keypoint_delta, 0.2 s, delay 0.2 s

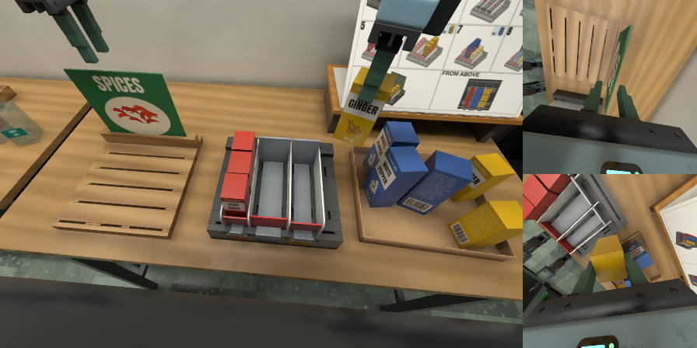R 163 189 299, 0 100 0, 48 0 88, 49. L -295 192 406, 0 100 0, 8 0 100, 28. Base. Camera 1282, 0 81 58, 100 0 0

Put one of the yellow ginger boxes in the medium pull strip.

R449501496520499498480499500 L500500500 B500500500
